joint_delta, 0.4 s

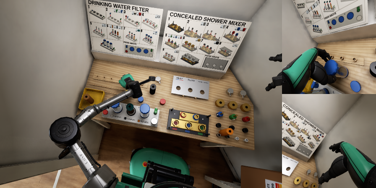R joints -31 138 48 94 94 -54 49, 585 -208 465, 21 0 -98, 98 0 21, 96, tips 15 -12 123, 21 106 124, 4 106 125, -13 107 122, -28 104 102. L joints 99 62 -114 103 50 -72 97, 526 348 138, 0 0 -100, -72 -69 0, 56, tips 14 -11 125, 24 -83 125, 5 -82 126, -10 -43 56, -22 -42 51. Torso joints 329. Base. Camera 204 191 1023, 30 9 -95, 25 -97 -1

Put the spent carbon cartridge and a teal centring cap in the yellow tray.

L502501502501502497497509t501504500i500496500m501495500r500503507l501503507 B500500500
